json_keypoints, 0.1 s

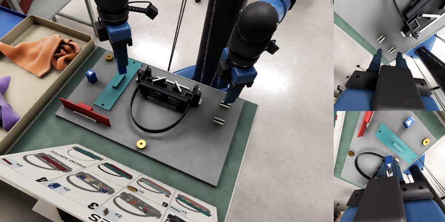R 518 -53 157, 7 3 -100, -54 -84 -6, 21. L 419 232 116, 5 0 -100, -67 -74 -3, 42. Base. Camera 825 291 632, -44 -27 -86, -56 83 3
{"right": {"points": [510.0, -56.1, 276.9, 529.5, -35.5, 158.6, 507.4, -69.6, 156.0]}, "left": {"points": [413.7, 231.6, 235.5, 398.5, 209.0, 114.6, 440.0, 254.6, 116.6]}, "base": [0.0, 0.0, 0.000]}

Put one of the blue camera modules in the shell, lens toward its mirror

{"right": {"points": [498.1, -46.9, 277.6, 517.3, -31.6, 159.1, 497.3, -53.8, 156.8]}, "left": {"points": [410.0, 246.0, 236.1, 399.6, 221.2, 115.1, 433.4, 272.8, 117.4]}, "base": [0.1, 0.0, 0.000]}
